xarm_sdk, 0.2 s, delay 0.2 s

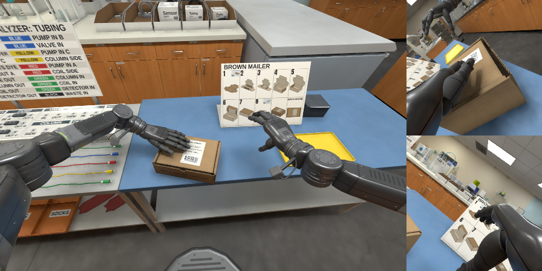R 473 -212 976, 63 23 -75, 70 25 67, 96, tips 15 -12 123, 21 106 124, 4 106 126, -13 107 122, -28 104 102. L 509 126 842, -7 -27 -96, 21 94 -28, 27, tips 55 -104 75, 27 -143 97, 5 -148 108, -18 -144 98, -40 -123 85. Base. Head -3 46. Camera 86 -5 1399, 67 -3 -74, -5 -100 0
right.set_servo_cartesian([472.8, -212.3, 976.5, 138.3, -0.2, 109.6])
right.set_gripper_position(850)
right.move_thumb(15.2, -11.8, 122.8)
right.move_index(21.2, 105.7, 123.9)
right.move_middle(3.6, 106.2, 125.8)
right.move_ring(-12.8, 107.2, 122.0)
right.move_little(-28.4, 104.5, 102.2)
left.set_servo_cartesian([508.5, 126.0, 841.6, -163.8, -0.3, 167.4])
left.set_gripper_position(237)
left.move_thumb(55.2, -103.7, 74.5)
left.move_index(26.8, -143.2, 97.2)
left.move_middle(5.0, -147.9, 107.6)
left.move_ring(-18.0, -144.5, 97.5)
left.move_little(-39.9, -123.2, 84.8)
base.move(0.0, 0.0, 0.0)
head.move(-2.8, 45.9)

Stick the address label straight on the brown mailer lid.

right.set_servo_cartesian([472.8, -212.2, 976.4, 138.2, -0.2, 109.6])
right.set_gripper_position(849)
right.move_thumb(15.5, -11.6, 123.5)
right.move_index(21.2, 105.8, 123.9)
right.move_middle(3.6, 106.5, 125.7)
right.move_ring(-12.7, 107.1, 122.0)
right.move_little(-28.5, 104.7, 102.3)
left.set_servo_cartesian([519.3, 123.1, 830.8, -164.1, -0.3, 167.5])
left.set_gripper_position(261)
left.move_thumb(55.4, -103.4, 74.8)
left.move_index(26.8, -143.8, 95.9)
left.move_middle(3.4, -152.9, 102.6)
left.move_ring(-18.1, -144.4, 97.5)
left.move_little(-40.0, -123.4, 84.6)
base.move(0.0, -0.1, 0.0)
head.move(-3.0, 45.8)
